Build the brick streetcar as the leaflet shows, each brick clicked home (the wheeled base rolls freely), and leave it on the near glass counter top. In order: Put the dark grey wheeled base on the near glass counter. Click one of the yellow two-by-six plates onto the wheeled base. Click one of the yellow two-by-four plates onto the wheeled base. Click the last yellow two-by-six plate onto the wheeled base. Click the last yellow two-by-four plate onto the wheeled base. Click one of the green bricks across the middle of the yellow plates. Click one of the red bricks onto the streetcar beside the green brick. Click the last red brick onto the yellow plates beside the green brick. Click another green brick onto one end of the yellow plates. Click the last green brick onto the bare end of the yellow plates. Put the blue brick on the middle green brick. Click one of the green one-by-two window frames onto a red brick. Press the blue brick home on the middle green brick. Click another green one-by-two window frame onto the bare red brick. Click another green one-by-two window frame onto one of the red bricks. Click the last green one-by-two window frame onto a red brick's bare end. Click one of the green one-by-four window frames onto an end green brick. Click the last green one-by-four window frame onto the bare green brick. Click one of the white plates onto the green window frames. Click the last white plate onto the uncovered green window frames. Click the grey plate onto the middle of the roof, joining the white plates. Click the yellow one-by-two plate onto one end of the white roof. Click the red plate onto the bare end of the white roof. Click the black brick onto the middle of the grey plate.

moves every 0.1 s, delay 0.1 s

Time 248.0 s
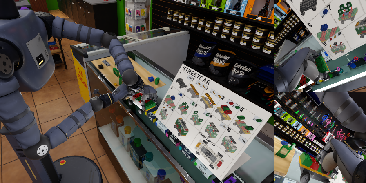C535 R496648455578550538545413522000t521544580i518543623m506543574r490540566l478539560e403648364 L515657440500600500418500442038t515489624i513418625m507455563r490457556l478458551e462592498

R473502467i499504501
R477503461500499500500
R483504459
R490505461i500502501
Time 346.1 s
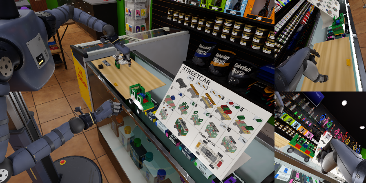C535 R480651424577550539545413522000t521543581i518544623m506543574r490540566l478539560e388638333 L477640525499600499411500545049t515497624i515410625m506456574r490460566l478461560e388570572

L488507533501519500500
L488507534501519500500
L487507535500519500500
L486507536500519500500
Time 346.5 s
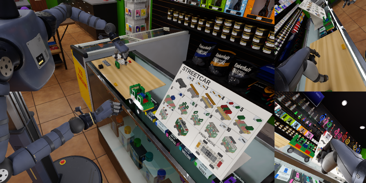C535 R480651424577550539545413522000t521543581i518544623m506543574r490540566l478539560e388638333 L472643540499600500426499567049t515497624i515410625m506456574r490460566l478461560e383569572

L486508537500518500500
L487508538500517500500
L488508534500514500500
L490508528501511500500
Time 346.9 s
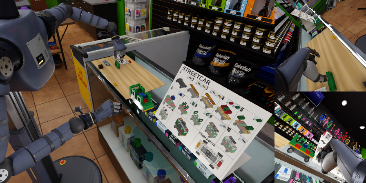C535 R480651424577550539545413522000t521543581i518544623m506543574r490540566l478539560e388638333 L466646556500600500446500584049t515497624i515410625m506456574r490460566l478461560e383569572

L492509521501508500500
L495508514500506500500
L498505507
hold
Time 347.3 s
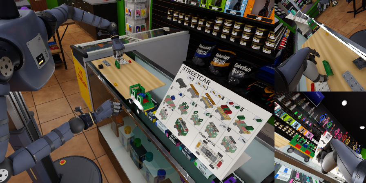C535 R480651424577550539545413522000t521543581i518544623m506543574r490540566l478539560e388638333 L463650565500600500457500590049t515497624i515410625m506456574r490460566l478461560e386570572

L500500500501500500500
hold
hold
L500508500
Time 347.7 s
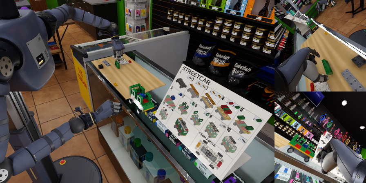C535 R480652424577550539545413522000t521543581i518544623m506543574r490540566l478539560e388638333 L463650566500600500458500591049t515497624i515410625m506456574r490460566l478461560e386570572

L500517500
L499520500
L499518500
L500514500
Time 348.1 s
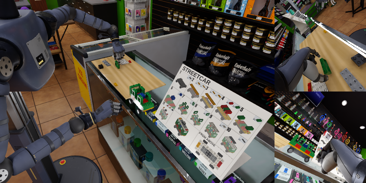C535 R480652424577550539545413522000t521543581i518544623m506543574r490540566l478539560e388638333 L463656566500600500458500591049t515497624i515410625m506456574r490460566l478461560e388572572

L500510500
L500506500
hold
hold
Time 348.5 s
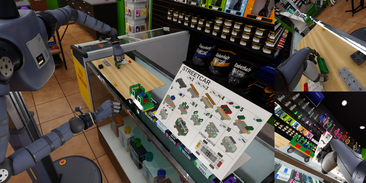C535 R480651424577550539545413522000t521543581i518544623m506543574r490540566l478539560e388638333 L463660566500600500458500591049t515497624i515410625m506456574r490460566l478461560e390573572

hold
Lt500494500i500506500
hold
Lt500494500i500505500
Lt500495500i500504500
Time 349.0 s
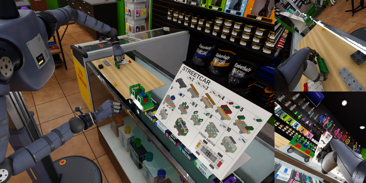C535 R480651424577550539545413522000t521543581i518544623m506543574r490540566l478539560e388638333 L463660566500600500458500591041t515492624i515415625m506456574r490460566l478461560e390573572

Lt501484499i501516499m500500499r500500499l500500499
Lt502468495i503532494m500500497r500500497l501500497
Lt503459490i504541489
Lt502465493i503535492m500500497r500500497l501499497
Lt502468494i503532493m500500497r500500497
Lt502475496i503526496m500500497l500500498
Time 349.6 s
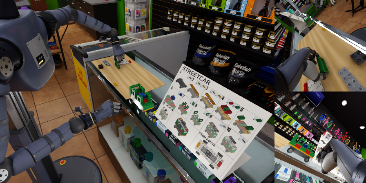C535 R480651424577550539545413522000t521543581i518544623m506543574r490540566l478539560e388638333 L463660566500600500458500591037t515489624i514418625m506456571r490460563l479460556e390573572

Lt502481498i502519498m500500497r500500497l500500498
Lt501486499i501514499m500500497l500500498
L500498499t501490499i501511499m500500497r500499497l500499498
L500495499t501492500i501509500m500500497l500499498
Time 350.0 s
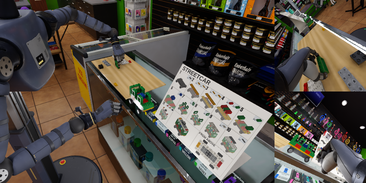C535 R480651424577550539545413522000t521543581i518544623m506543574r490540566l478539560e388638333 L463660566500600500458500591038t515490625i515417625m506456567r490460559l479460554e390573572

L500490500t501490499i501511499
L500484500t500484499i501516499m500499498r500499499l500499499
L500479500t501478497i502522497
L499475500t501477497r499499499
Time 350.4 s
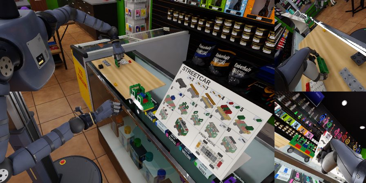C535 R480652424577550539545413522000t521543581i518544623m506543574r490540566l478539560e388638333 L463656566500600500458500591039t515491624i515417625m506456564r490459557l478459552e389572572

L499478500t501478497r499499499l500500499
Lt501480498i501520497
L500498500t501481498i501519498r500499499
Lt501482498i501518498
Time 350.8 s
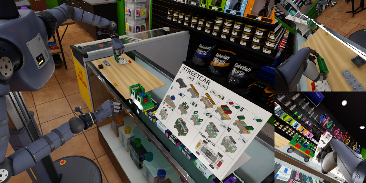C535 R480651424577550539545413522000t521543581i518544623m506543574r490540566l478539560e388638333 L462648566500600500458500591039t515490624i516417625m506455563r490458556l478458551e385570572

Lt501483498i501517498
L502495496500499500500t501484499i501516499
L504487489500497500500t501485499i501515499
L508483479500494500500t501486499i501514499
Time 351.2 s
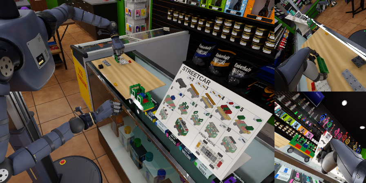C535 R480652424577550539545413522000t521543581i518544623m506543574r490540566l478539560e388638333 L463648565500600500458500591039t515490624i515417625m506455563r490457556l478458551e385570572

L513485469500491500500
L516488460499488500500
L519491455499486500500t501487499i501513499
L520493452500484500500
